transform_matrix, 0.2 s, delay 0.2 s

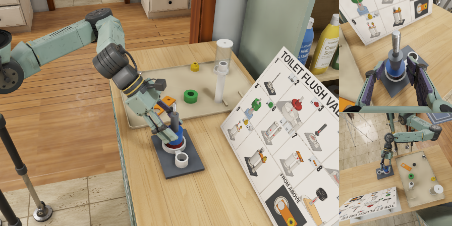R 689 -311 937, 56 -39 -73, -57 -82 0, 56. Base. Camera 513 -931 1565, 19 72 -66, 97 -25 1
matrix: 0.599 -0.571 0.561 0.689 -0.421 -0.821 -0.386 -0.311 0.681 -0.005 -0.732 0.937; gripper: 0.056
base: 0.000 0.000 0.000

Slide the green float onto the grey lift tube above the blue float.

matrix: 0.605 -0.557 0.568 0.654 -0.410 -0.830 -0.377 -0.280 0.682 -0.005 -0.731 0.975; gripper: 0.066
